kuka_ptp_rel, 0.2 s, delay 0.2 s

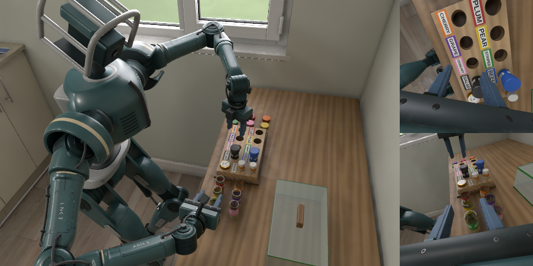R joints 41 68 -57 110 -41 47 -82, 407 -150 931, 8 94 -34, 100 -9 0, 48. L joints 100 46 -105 111 -86 82 -57, 421 186 920, -2 2 -100, 86 -50 -3, 52. Torso joints 367. Base. Camera 578 -738 1752, -23 71 -67, 96 27 -5

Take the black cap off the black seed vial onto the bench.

R: PTP_REL {A1 -0.12, A2 -0.07, A3 -0.01, A4 -0.13, A5 0.03, A6 0.01, A7 -0.19}
L: PTP_REL {A1 -0.27, A2 -3.28, A3 0.05, A4 -1.97, A5 0.29, A6 -0.35, A7 1.26}
SET_torso({t1 1.0})
